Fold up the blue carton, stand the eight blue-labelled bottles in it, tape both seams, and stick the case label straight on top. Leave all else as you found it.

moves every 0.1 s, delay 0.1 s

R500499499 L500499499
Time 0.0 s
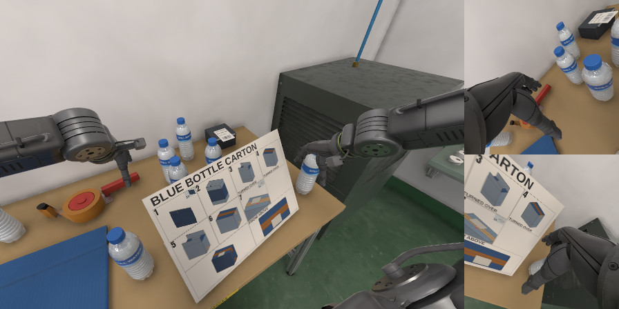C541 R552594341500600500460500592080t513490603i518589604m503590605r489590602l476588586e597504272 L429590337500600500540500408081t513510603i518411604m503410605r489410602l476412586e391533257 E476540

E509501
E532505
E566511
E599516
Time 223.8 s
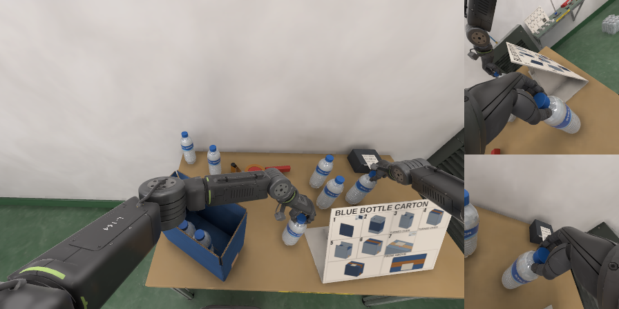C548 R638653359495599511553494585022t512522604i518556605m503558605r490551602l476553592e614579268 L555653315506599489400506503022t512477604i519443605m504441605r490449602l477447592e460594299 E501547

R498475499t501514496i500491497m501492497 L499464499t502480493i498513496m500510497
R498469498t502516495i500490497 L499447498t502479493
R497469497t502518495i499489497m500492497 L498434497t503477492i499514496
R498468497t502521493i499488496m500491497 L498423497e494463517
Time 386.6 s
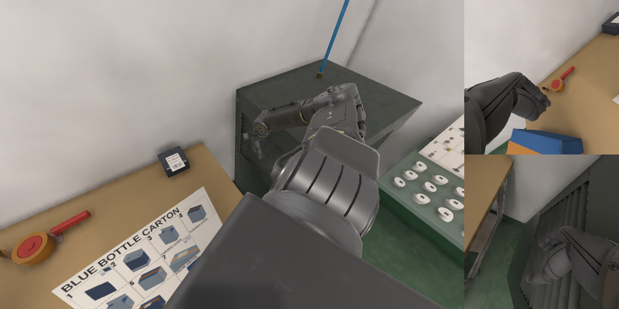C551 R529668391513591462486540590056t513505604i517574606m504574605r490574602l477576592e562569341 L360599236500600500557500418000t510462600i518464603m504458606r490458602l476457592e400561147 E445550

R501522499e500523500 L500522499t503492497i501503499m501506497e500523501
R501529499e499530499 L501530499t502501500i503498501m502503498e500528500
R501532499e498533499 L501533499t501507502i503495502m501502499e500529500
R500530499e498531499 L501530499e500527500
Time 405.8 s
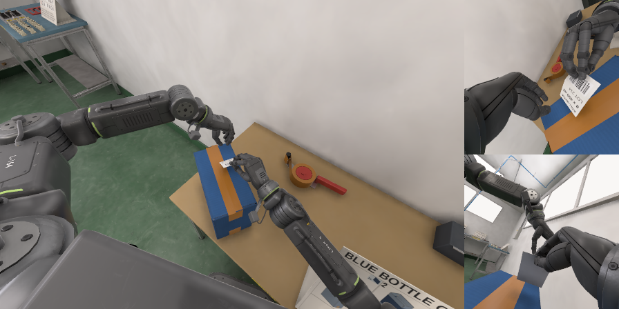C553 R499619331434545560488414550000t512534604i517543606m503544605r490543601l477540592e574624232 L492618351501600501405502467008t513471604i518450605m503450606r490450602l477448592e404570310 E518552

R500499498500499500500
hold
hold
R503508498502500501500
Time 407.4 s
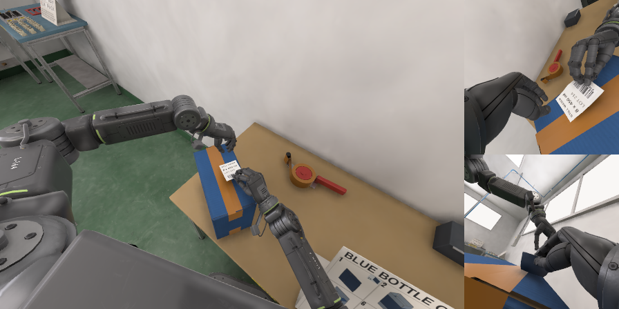C553 R502632327432535564490409540000t512534604i517543606m503544605r490543601l477540592e559629222 L493623348501600501405502467008t513471604i518450605m503450606r490450602l477448592e404572309 E518552

R501503497501500501500 L504512491
L503508493
hold
hold
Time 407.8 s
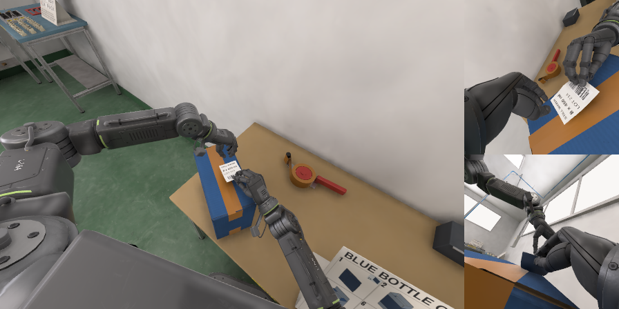C553 R502633327432534565491408539000t512534604i517543606m503544605r490543601l477540592e558629222 L494627346501600501405502467008t513471604i518450605m503450606r490450602l477448592e404574309 E518552

hold
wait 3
R502499498 L502500499
hold
hold
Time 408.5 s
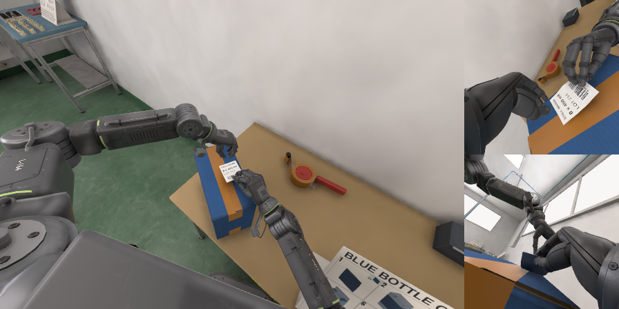C553 R502633327432534565491408539000t512534604i517543606m503544605r490543601l477540592e558629221 L495627346502600501405502467008t513471604i518450605m503450606r490450602l477448592e404574309 E518552

hold
hold
L501507497
L501514496
L502521495
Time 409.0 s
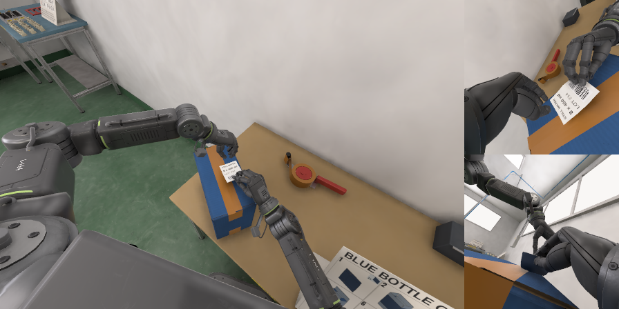C553 R502633327432534565491408539000t512534604i517543606m503544605r490543601l477540592e558629221 L495628346502600501405502467008t513471604i518450605m503450606r490450602l477448592e405575309 E518552

L502522495
L502520495
L501516496
L501514497
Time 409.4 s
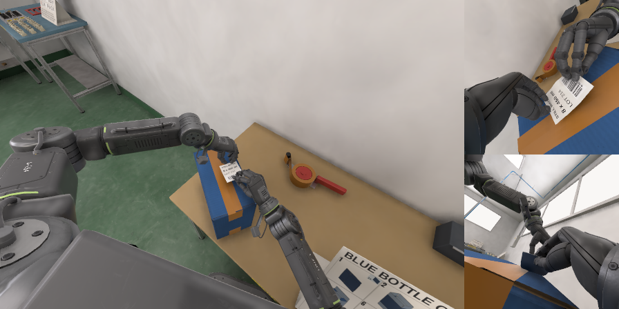C553 R502633327432534565491408539000t512534604i517543606m503544605r490543601l477540592e558629221 L495635344501600501405502468008t513471604i518450605m503450606r490450602l477448592e405578308 E518552

L501512498
L501509499
hold
hold
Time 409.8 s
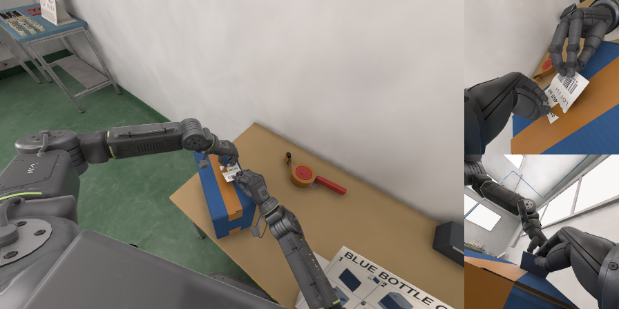C553 R502634327432534565491408539000t512534604i517543606m503544605r490543601l477540592e558629222 L495638344502600501405502467008t513471604i518450605m503451605r490450602l477448592e406579309 E518552

hold
R500500500t501504499i500496499m500499499
Rt500499500i500499500m500499500
Ri500501500m500501500r500501500l500501500 Lt500500501i500500501
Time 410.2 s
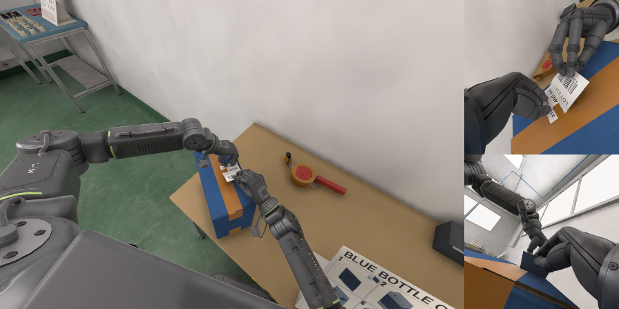C553 R502634327432534565491408539000t512534604i518543606m503544605r490543601l477540592e558629222 L496638345501600501405502467008t513471604i518450605m503451605r490450602l477448592e406579309 E518552

Rt500498500i500503500m500502500r500502500l500502500
R501499500t500498500i500503500m500503500r500503500l500503500 Lm501500500
Rt500498500i500507501m500504500r500504500l500503500
Rt501491500i500513499m500509500r500508500l499512501
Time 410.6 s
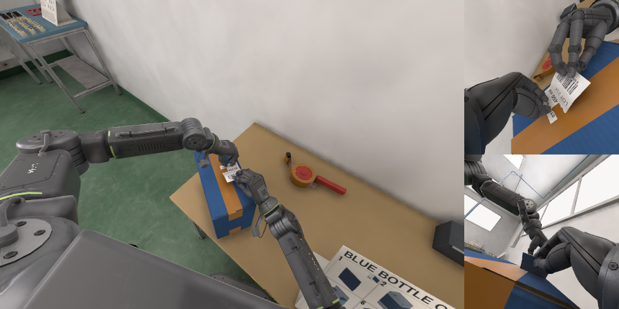C553 R502634327432534565491408539001t512531604i517543606m503547605r490545601l477542592e558629223 L496638345501600501405502467007t513471605i518451606m504450605r490450602l477448592e406579309 E518552

Rt501487500i500514500m500510500r500511501l500515500 Li500499500m499500500
Rt501486500m500507500l500513500 Lm499500500
R500500499t502490500l500507499
R501500496t502494500l500503499 Li500499500
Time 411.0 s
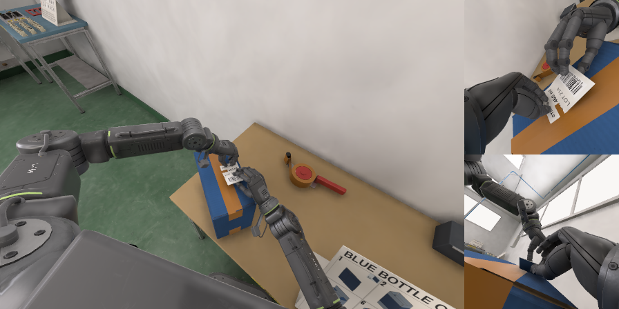C553 R502633327432534565491408539025t512518604i517556606m503556605r490556602l477557592e558629223 L496638345501600501405502467007t513471605i518451606m503450605r490450602l477448592e406579309 E518552

R502500492 Lt500501500
R504500489t502500500
R505500487t503501500 L500506498
R506499486t504502500
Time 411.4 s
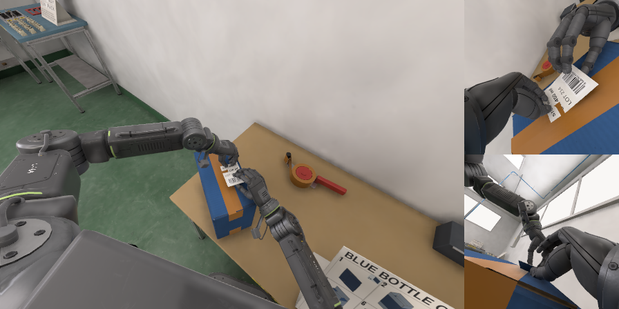C553 R503634325432534565491408539028t511516604i517557606m503557605r490557602l477559591e559629220 L496638344502600500405502467007t515470604i518450605m503450605r490450602l477448592e407579309 E518552

R507499485t504502500 Lt497503500i500499500
R507499485t504503500 L500505498500500500500t496503501
R505499487t500504500 Lt496504501
R504498488t498504500 Lt496504501
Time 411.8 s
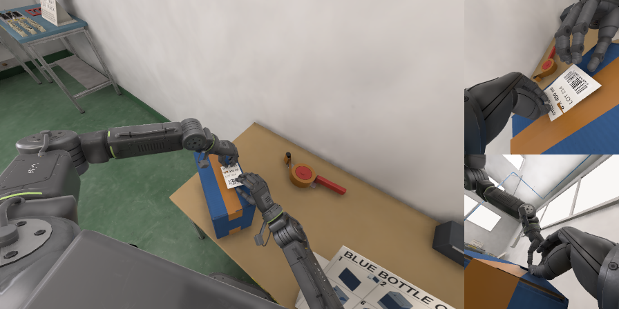C553 R504633321432534565491408539026t514518604i517557606m503557605r490557602l477559591e560629217 L495638345502600501405502467006t514469604i517451605m503450605r490450602l477448592e406580309 E518552

R505496486
R507489480 Lt496505501
R509481475
R510473471 Lt496506501
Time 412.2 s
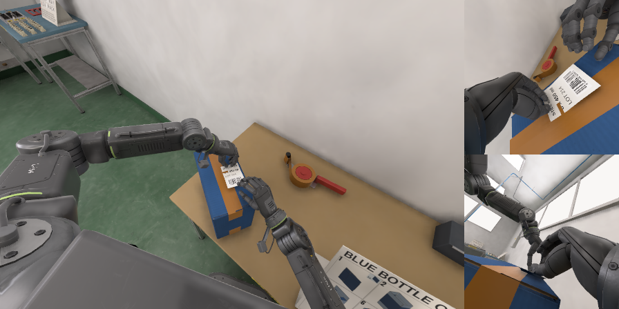C553 R506631316432534565491408539022t513522604i517557606m503557605r490557602l477559591e562628212 L496638344502600500405502467006t514469604i518450605m503450605r490450602l477448592e406580309 E518552

R510465470
R510456471
R509451473 Lt495506502
R508451476 Lt497505501
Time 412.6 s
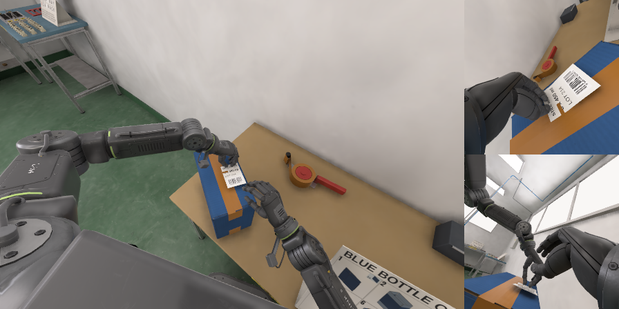C553 R509619306432535565491409539022t513522604i517557606m503557605r490557602l477559591e571625204 L496638345502600500405502467006t513470604i518451605m503450605r490450602l477448592e406580309 E518552

R506457480 Lt499498499i500502499m500501499
R504471487 Lt500492498i500505499m500503499
Lt500492498
Lt500489496i500505498m500503499
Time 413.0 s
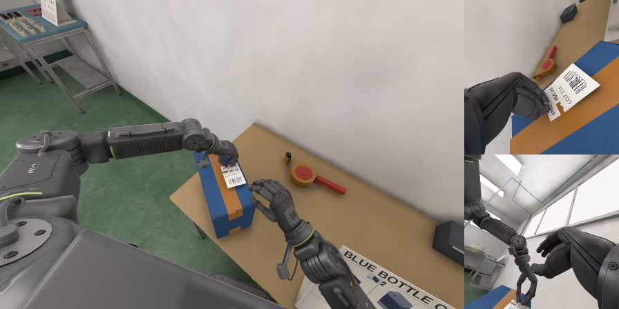C553 R511607300432535564491409539022t513522604i517557606m503557605r490557602l477559591e581621201 L495639345502600500405502467002t514468603i518453604m503452604r490450602l477448592e406580309 E518552

Lt500494498i500502499m500501500
Lt500499500i499500500m500499500
Lt500502501i500498501
Lt500504501m500498501
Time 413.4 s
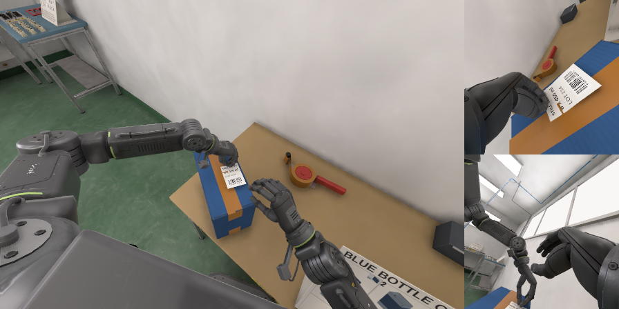C553 R511606300432534565491408539022t513522604i517557606m503557605r490557602l477559591e581620200 L495639344502600500405502467000t513463602i517455603m503454604r490450602l477448592e406580309 E518552

Lt500505502i500497502m500498501
R499500500
Lt500505502
Li500496501
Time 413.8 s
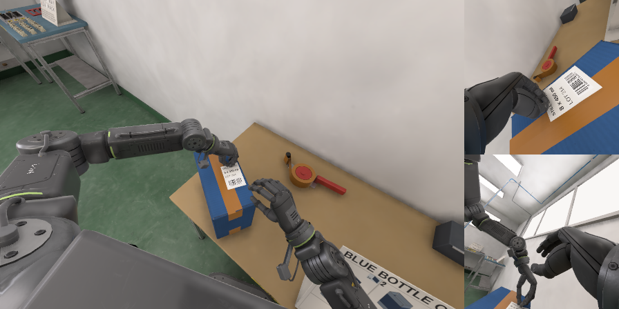C553 R511606300432534565491408539022t513522604i517557606m503557605r490557602l477559591e581621200 L496639345502600500405502467000t512464603i517456604m503452605r490450602l477448592e406580309 E518552

hold
R500500500
Lt500505501
hold
Rt500495500i500505500m500506500r499506500l500506500 L500500497m500499501
Rt500489500i500511500m500511500r500510500l500510500 L501494494t500505502i500496501
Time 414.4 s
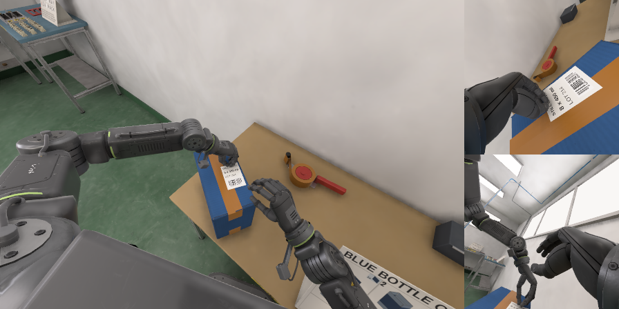C553 R511606300432534565491408539022t513522604i517557606m503557605r490557602l477559591e581621201 L496639345502600501405502467000t513465602i517455604m503452604r490450602l477448592e406580309 E518552

Rt500484500i500515500m500515500r500514500l500515500 L503491487t500503501i500497501
Rt500486500i500513500m500513500r500513500l500512500 L507491479
Rr500509500 L508498476t500502501i500499501m500499500
Rr500505500l501502499 L506506480
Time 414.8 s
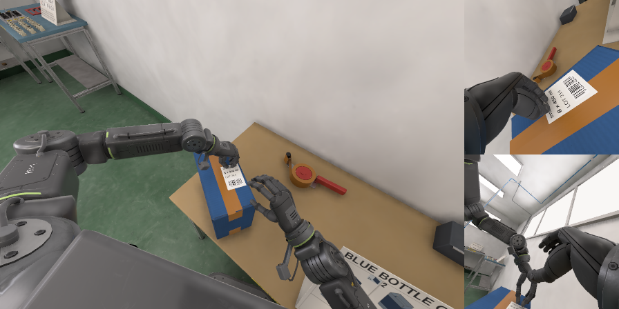C553 R511606300432534564491408539052t512507605i517572606m503572605r490571602l476575592e581621200 L496637341502600500405502467005t513469604i517451605m503451605r490450602l477448592e405579308 E518552

L504510488
hold
Rl499503499 L501501496
L502495493
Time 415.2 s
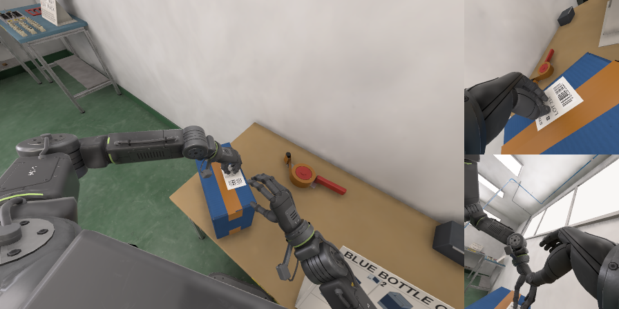C553 R511606300432534565491408539059t512503604i517575606m503575605r490576602l478574592e581621200 L498638337502600501405502467008t511471605i517450606m503450605r490450602l477448592e406581308 E518552

L504493489t502501500
L505494485
L505500484
L504507487
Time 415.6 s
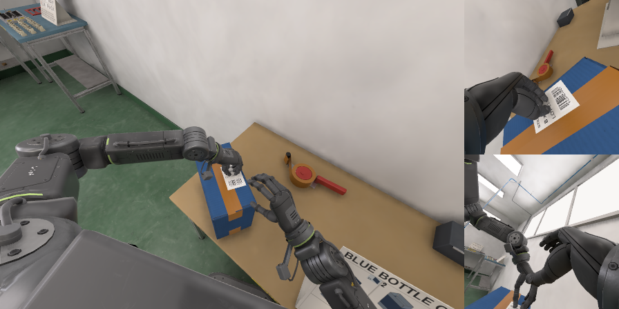C553 R511606300432534565491408539059t512503604i517575606m503575605r490576602l477576591e581621200 L499637334502600500405502467008t513471605i517450606m503450605r490450602l477448592e405581307 E518552

L503508492
L502506496
L501501496
L502495493t501499500
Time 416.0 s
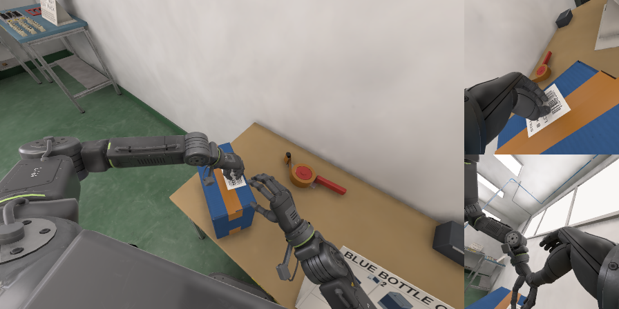C553 R511606300432534565491408539059t512503604i517575606m503575605r490576602l477576591e581621200 L500638331502600501405502467008t512472604i517451606m503450605r490450602l477448592e406582307 E518552

L504493489i500500499e500497502
L505494484
L505500484
L504506487
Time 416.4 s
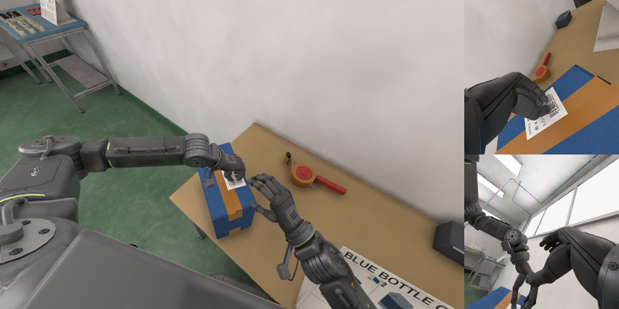C553 R511606300432534565491408539059t512503604i517575606m503575605r490576602l477576591e581621200 L501637328502600500405502467007t513471604i517451605m503450605r490450602l477448592e406582307 E518552

L503508492i500500501
L501506496
L500499498
L500491499
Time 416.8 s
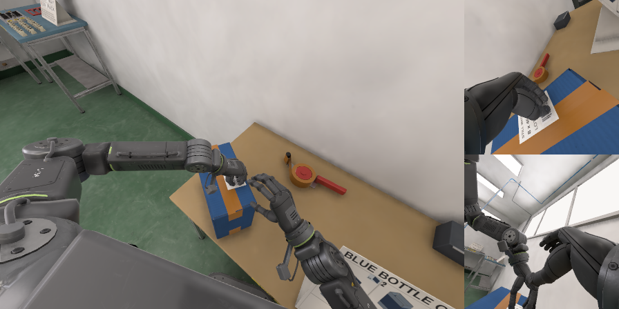C553 R511606300432534565491408539059t512503604i517575606m503575605r490576602l477576591e581621200 L502638325502600501405502467008t512471604i517450606m503450605r490450602l477448592e406583307 E518552

L499480502
L497468508
L495464512
L495465513
